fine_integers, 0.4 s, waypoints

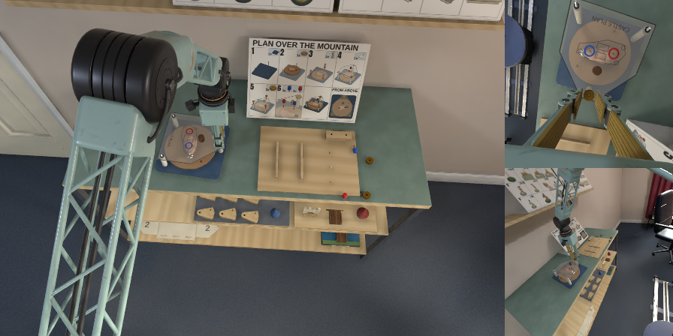R 894 -148 916, 0 0 -100, 100 6 0, 34. Base. Camera 219 -289 2021, 46 2 -89, 6 -100 1
89413,-14845,91634,-21487,-22903,83,3429,0,0,0

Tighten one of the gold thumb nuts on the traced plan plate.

89384,-14788,91607,-21490,-22901,83,1529,0,55,1
